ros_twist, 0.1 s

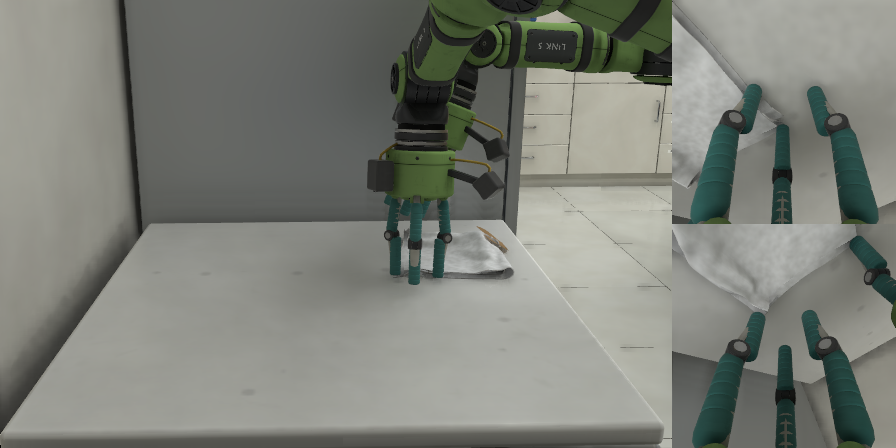R 560 199 916, 19 32 -93, -63 77 14, 39. L 474 287 867, -8 12 -99, -56 82 15, 47. Camera -81 1005 1199, 66 -69 -29, -72 -69 0

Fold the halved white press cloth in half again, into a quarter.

right_twist: {linear: {x: 0.000, y: 0.000, z: 0.000}, angular: {x: 0.00, y: 0.00, z: 0.00}}
right_gripper: {position: 0.039}
left_twist: {linear: {x: 0.000, y: 0.000, z: 0.000}, angular: {x: 0.00, y: 0.00, z: 0.00}}
left_gripper: {position: 0.047}
